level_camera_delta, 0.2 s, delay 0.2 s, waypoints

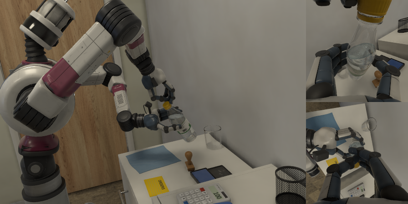R 9 370 1228, 38 90 22, 92 -39 4, 0, tips 0 -3 139, 23 -10 139, 0 9 144, -23 12 145. L 51 468 1243, 97 1 -22, -21 38 -90, 52, tips 0 41 145, 23 -26 145, 0 -28 146, -23 -30 146. Camera 668, -4 29 96, 99 12 0

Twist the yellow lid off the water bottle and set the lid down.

R493503492463412479501t500516490i500496499m500485495r500484494 L503499503497500501485t500468492i500510498m500515496r500516496
